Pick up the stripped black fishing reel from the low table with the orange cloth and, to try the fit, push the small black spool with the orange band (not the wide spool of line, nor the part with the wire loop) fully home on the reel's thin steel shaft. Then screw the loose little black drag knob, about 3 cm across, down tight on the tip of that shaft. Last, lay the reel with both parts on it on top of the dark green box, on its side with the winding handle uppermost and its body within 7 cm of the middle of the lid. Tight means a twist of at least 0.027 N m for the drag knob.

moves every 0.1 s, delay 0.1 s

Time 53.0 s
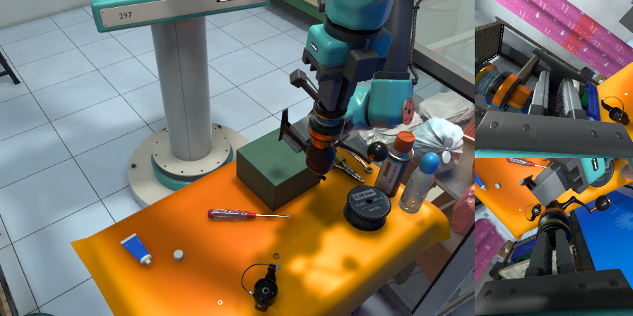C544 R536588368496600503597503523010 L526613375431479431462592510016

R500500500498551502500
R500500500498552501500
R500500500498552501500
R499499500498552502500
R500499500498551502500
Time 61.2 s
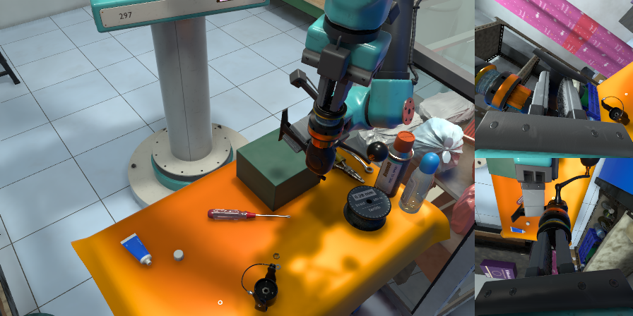C544 R535588369496600503580505441010 L525613375431479431463592510016

R500500500499531501500
R500500500498531501500
R500500500498531501500
R500500500499531501500
R500500500499531501500
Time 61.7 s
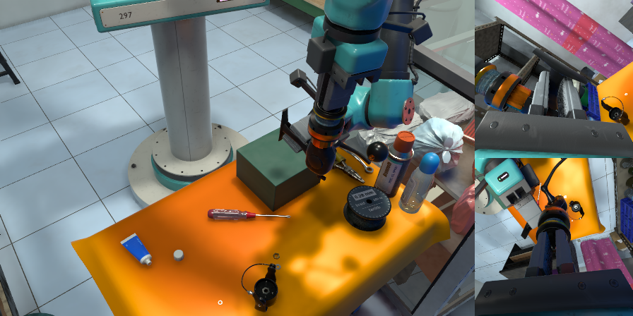C544 R535588369496600503534504406010 L525613375431479431462592510016

R500500500499531501500
R500499500499531501500
R500500500499531501500
R500500500499529501500
R500500500499517501500
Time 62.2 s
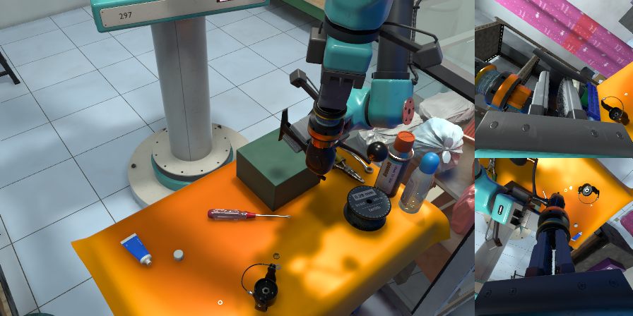C544 R535588369496600503476502403010 L525613375431479431463592510016

hold
hold
R500500500500500500521
hold
hold
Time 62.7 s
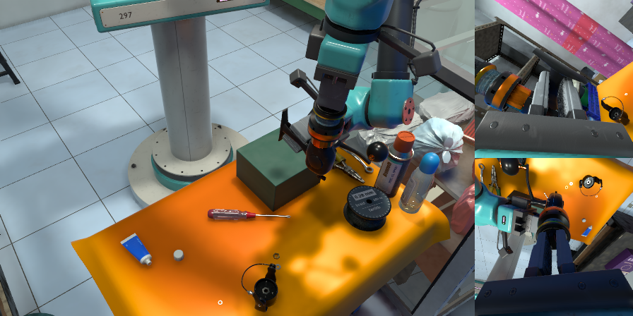C544 R536588369496600503461501408016 L525613375431479431463592510016

hold
hold
R500500500501487499500
R501501500501466499500
R501501500501453498500
